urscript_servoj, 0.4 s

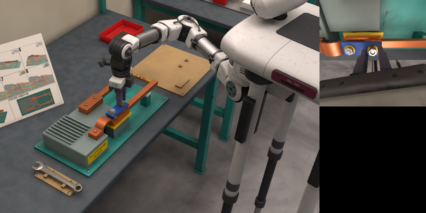R joints 19 97 -77 113 -78 98 -107, 583 276 994, -1 0 -100, 39 -92 -1, 24. Torso joints 625. Base. Camera -383 1175 2044, 51 -59 -63, -73 -68 5
servoj([0.3264, 1.6925, -1.3521, 1.9775, -1.3629, 1.7159, -1.8627])
rq_move(199)
set_torso([0.625])
set_base([0.000, 0.000, 0.0000])

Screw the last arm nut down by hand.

servoj([0.3192, 1.6654, -1.3338, 1.9810, -1.3827, 1.7460, -2.8037])
